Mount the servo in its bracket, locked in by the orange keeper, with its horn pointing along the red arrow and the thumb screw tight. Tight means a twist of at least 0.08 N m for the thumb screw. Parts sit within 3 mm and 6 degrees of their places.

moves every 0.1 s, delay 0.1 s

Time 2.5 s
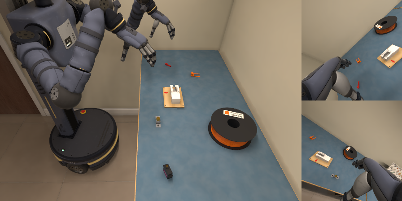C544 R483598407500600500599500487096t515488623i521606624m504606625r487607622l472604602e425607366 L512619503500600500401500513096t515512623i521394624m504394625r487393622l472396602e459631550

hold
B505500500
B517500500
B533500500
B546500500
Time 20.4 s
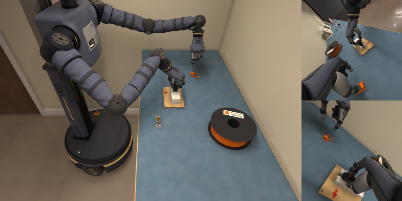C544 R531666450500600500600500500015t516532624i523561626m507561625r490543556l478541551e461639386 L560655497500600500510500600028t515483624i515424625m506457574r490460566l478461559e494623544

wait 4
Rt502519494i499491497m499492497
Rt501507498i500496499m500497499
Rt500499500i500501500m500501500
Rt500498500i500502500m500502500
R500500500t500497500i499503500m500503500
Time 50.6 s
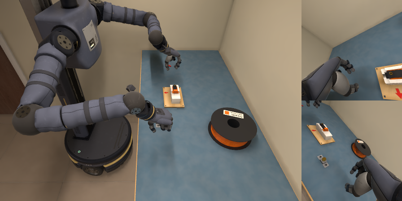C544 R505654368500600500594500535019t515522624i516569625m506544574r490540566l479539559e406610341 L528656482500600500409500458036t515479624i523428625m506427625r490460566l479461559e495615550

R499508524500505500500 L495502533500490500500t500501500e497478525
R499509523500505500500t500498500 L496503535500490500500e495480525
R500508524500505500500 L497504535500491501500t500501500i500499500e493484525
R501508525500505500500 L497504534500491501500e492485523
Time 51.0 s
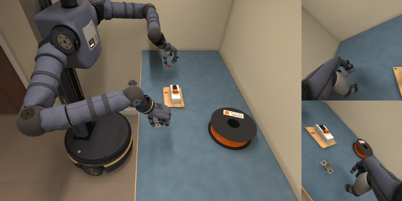C544 R505657378500600500596500528021t515522625i515572626m506544574r490540566l479539560e407612342 L526657497501600500416500446036t515479624i524428625m506428625r490460566l479461560e493606562

R501509524500505500500 L497506533501490501500
R501509523500505500500 L498505532500490500500
R501509523500505500500 L498505530500491500500e490500520
R501508524500505500500 L498504529501491500500
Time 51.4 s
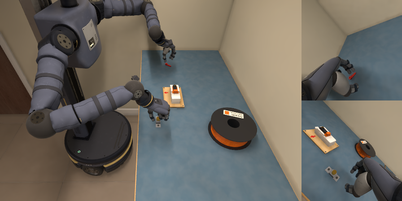C544 R506661388500600500598500520022t515522624i515572626m506544574r490540566l479539560e411617344 L525660511500600499425500434036t515479624i524428625m506428625r490460566l479461560e489603572

R500507523500504500500 L499509528501492500500
R500498495500499500500 L500500501500500500500
R500496485500497500500
R500497491
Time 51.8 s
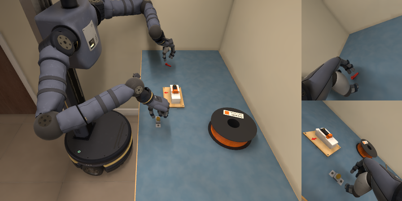C544 R506662391500600500598500518022t515522624i515572626m506544574r490540566l479539560e414622345 L524660513500600500426500432036t515479624i524428625m506428625r490460566l479461560e488603574

hold
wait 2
R500500500
L500501501
Re500497500 Le500497500
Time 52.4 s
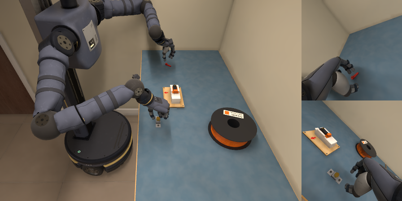C544 R506662391500600500598500519022t515522624i515572626m506544574r490540566l479539560e413621345 L524660513500600500426500432036t515479624i524428625m506428625r490460566l479461560e488603574

Re499495501 Le500495499
R500500501e499493501 Le500495499
Re499493501 Le500495499
Re499493501 Le500495499
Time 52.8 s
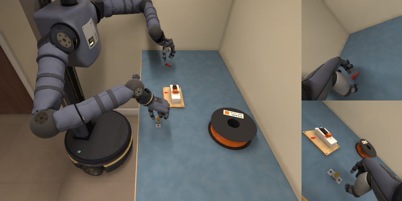C544 R506662391500600500598500519022t515522624i515572626m506544574r490540566l479539560e413619345 L524660513500600500426500432036t515479624i524428625m506428625r490460566l479461560e488601574

Re499491501 L500500500e500494499
Re499490502 Le500493498
Re499490502 Le500492498
Re499489502 Le500491498
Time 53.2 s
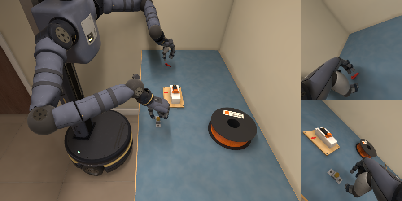C544 R506662391500600500598500519022t515522624i515572626m506544574r490540566l479539560e412615345 L524660513500600500426500432036t515479624i524428625m506428625r490460566l479461560e488598574

R500501500e499489502 L500501500e499491498
Re499488503 Le499490498
Re499488503 Le499489498
Re499488503 Le499489497
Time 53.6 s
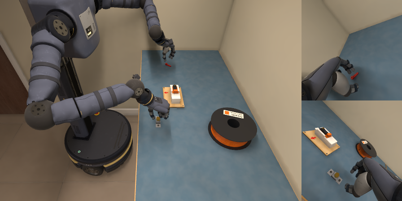C544 R506662391500600500598500519022t515522624i515572626m506544574r490540566l479539560e412610346 L524660513500600500426500432036t515479624i524428625m506428625r490460566l479461560e488594573

Re499488503 Le499490497
Re499488504 Le499490497
Re499487504 Le499489497
Re500487504 Le499488496
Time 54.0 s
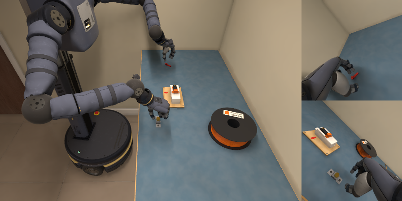C544 R506662391500600500598500519022t515522624i515572626m506544574r490540566l479539560e412605348 L524660513500600500426500432036t515479624i524428625m506428625r490460566l479461560e487590571

Re500488504 Le499489496
Re500489504 Le499490496
Re500489504 Le499490496
Re500489505 Le499490496
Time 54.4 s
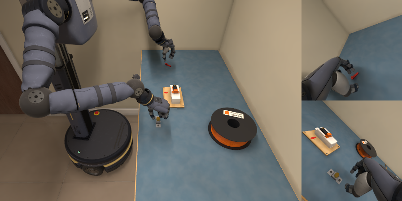C544 R506662391500600500598500519022t515522624i515572626m506544574r490540566l479539560e412599350 L524660513500600500426500432036t515479624i524428625m506428625r490460566l479461560e487585570

Re500489505 Le498490496
Re500489505 Le498490496
Re500489505 Le499489495
Re500489506 Le499489495
